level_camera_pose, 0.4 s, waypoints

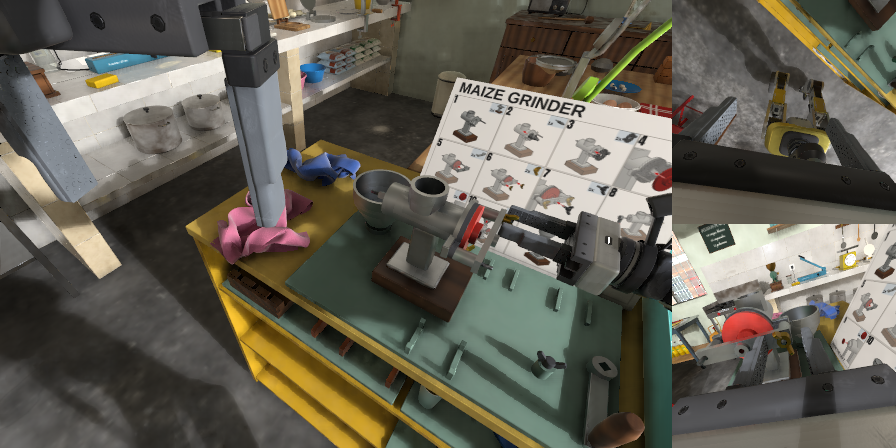R 259 309 344, -81 0 58, 58 5 81, 42. L -95 102 143, 0 100 0, 98 0 -18, 110. Base. Camera 470, 0 67 74, 100 0 0
R565577336419500558558505581042 L476525286500600500598500482110 B500500500

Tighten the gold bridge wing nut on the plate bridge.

R565577336419500558551549571000
